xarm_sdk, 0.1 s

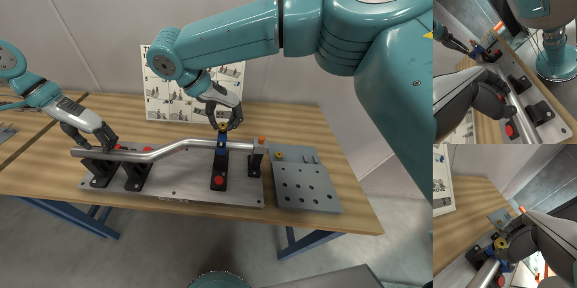R 496 -90 1029, 0 0 -100, -6 -100 0, 21, tips 14 28 124, 21 65 125, 4 63 124. L 487 251 1009, 3 17 -99, 18 97 17, 30, tips 15 -24 125, 24 -70 125, 6 -69 125. Base. Camera 154 -13 1337, 66 -11 -74, -17 -99 0
right.set_servo_cartesian([495.5, -89.8, 1028.6, 179.8, -0.2, -3.4])
right.set_gripper_position(187)
right.move_thumb(13.6, 27.9, 124.3)
right.move_index(21.3, 65.2, 124.8)
right.move_middle(4.3, 63.1, 124.5)
left.set_servo_cartesian([486.9, 250.8, 1009.2, 170.2, 0.1, 169.2])
left.set_gripper_position(268)
left.move_thumb(15.4, -24.3, 124.7)
left.move_index(23.7, -69.7, 125.3)
left.move_middle(6.4, -69.4, 125.4)
base.move(0.0, 0.0, 0.0)

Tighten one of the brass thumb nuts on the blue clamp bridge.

right.set_servo_cartesian([497.0, -90.3, 1027.7, 180.0, 0.3, 9.9])
right.set_gripper_position(204)
right.move_thumb(14.1, 27.6, 124.2)
right.move_index(21.1, 65.9, 124.8)
right.move_middle(4.4, 63.8, 124.3)
left.set_servo_cartesian([487.7, 250.7, 1004.6, 169.8, 0.0, 169.3])
left.set_gripper_position(293)
left.move_thumb(15.4, -24.4, 124.7)
left.move_index(23.7, -75.4, 125.7)
left.move_middle(6.5, -69.7, 125.4)
